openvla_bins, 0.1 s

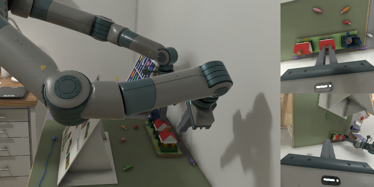R 127 102 1024, -19 53 83, -14 -85 51, 0. L 95 98 1446, -5 95 29, -15 -30 94, 13. Base. Camera 1412, 5 -95 -29

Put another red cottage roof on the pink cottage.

128 128 128 128 128 128 0 128 127 128 128 128 128 54 128 128 128
